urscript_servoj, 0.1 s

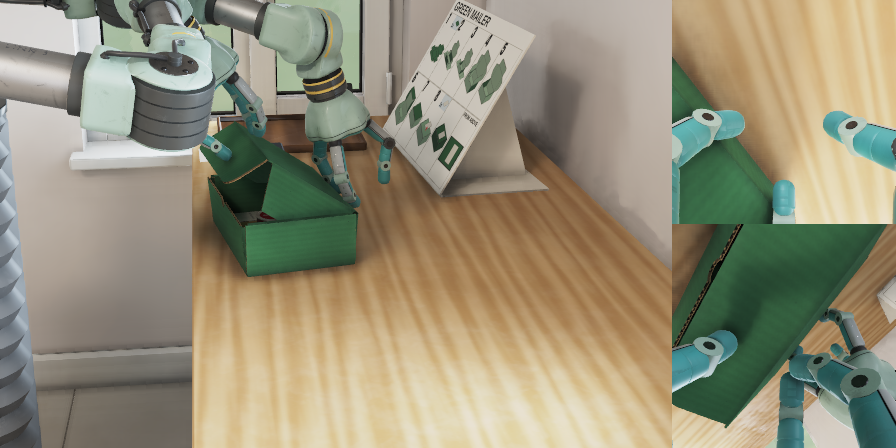R joints 76 20 -72 115 95 -128 122, 538 -31 960, 55 6 -84, 83 10 55, 29, tips 0 -45 147, 9 8 147, -5 10 147. L joints 90 -11 -115 32 120 -75 -113, 699 -29 862, 31 1 -95, 95 2 31, 63, tips 0 40 146, 34 -20 147, -34 -20 146. Torso joints 332. Base. Camera 237 -1470 1355, 27 90 -34, 96 -29 0
servoj([1.3280, 0.3443, -1.2583, 2.0123, 1.6517, -2.2322, 2.1366]) # right
rq_move(202) # right
set_thumb([0.000, -0.045, 0.147]) # right
set_index([0.009, 0.008, 0.147]) # right
set_middle([-0.005, 0.010, 0.147]) # right
servoj([1.5694, -0.1837, -2.0157, 0.5577, 2.0875, -1.3108, -1.9749]) # left
rq_move(141) # left
set_thumb([0.000, 0.040, 0.146]) # left
set_index([0.034, -0.020, 0.147]) # left
set_middle([-0.034, -0.020, 0.146]) # left
set_torso([0.332])
set_base([0.000, 0.000, 0.0000])

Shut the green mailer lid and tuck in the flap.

servoj([1.2875, 0.3475, -1.2597, 2.0346, 1.5569, -2.2235, 2.1244]) # right
rq_move(206) # right
set_thumb([0.000, -0.044, 0.146]) # right
set_index([0.006, 0.008, 0.147]) # right
set_middle([-0.004, 0.009, 0.147]) # right
servoj([1.5661, -0.1814, -2.0177, 0.5639, 2.0826, -1.2984, -1.9715]) # left
rq_move(138) # left
set_index([0.034, -0.024, 0.147]) # left
set_middle([-0.034, -0.020, 0.147]) # left
set_base([0.000, 0.000, 0.0005])
